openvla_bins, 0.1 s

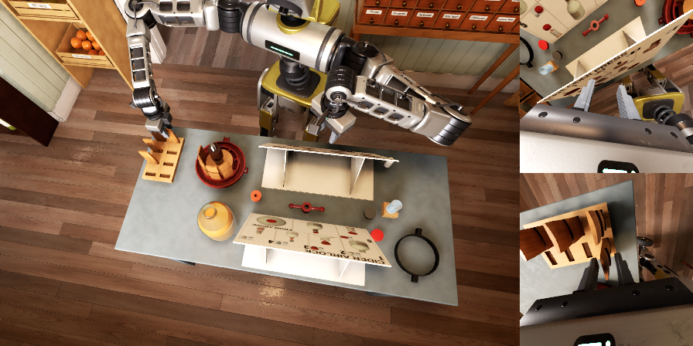R -359 -165 1149, 6 38 92, 16 -92 37, 30. L 190 -113 836, 7 38 92, -61 -71 34, 40. Base. Camera 1922, -7 -38 -92

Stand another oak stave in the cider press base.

128 128 128 128 128 128 0 128 128 128 128 128 128 92 128 128 128
